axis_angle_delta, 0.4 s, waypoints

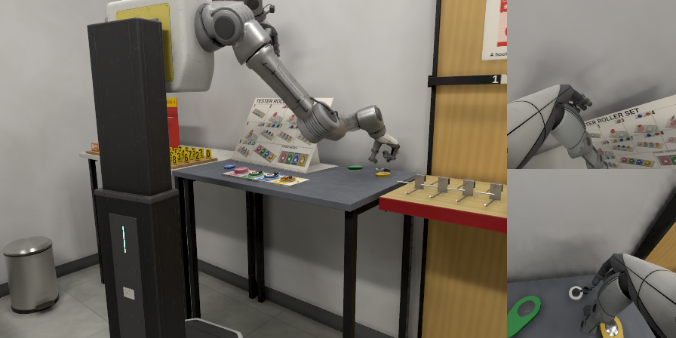R 694 -532 894, 24 25 -94, 70 -71 -1, 26, tips 15 22 122, 17 80 124, 6 47 80, -11 43 71. L 675 -41 1347, 0 0 -100, -100 0 0, 104, tips 9 10 133, 25 -112 135, 7 -113 135, -11 -113 131. Base. Camera -950 -919 1196, 84 51 -19, 51 -86 -3

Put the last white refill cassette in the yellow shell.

right position: 1.1 -0.7 -1.6; rotation: -0.03 -0.83 0.56 1.2; gripper: 2.6; thumb: 0.0 0.0 0.0; middle: 0.0 0.0 -0.1; ring: 0.0 0.0 0.0
left position: 0.0 0.0 0.0; rotation: -0.97 0.25 0.02 0.1
base: 0.0 0.0 0.0
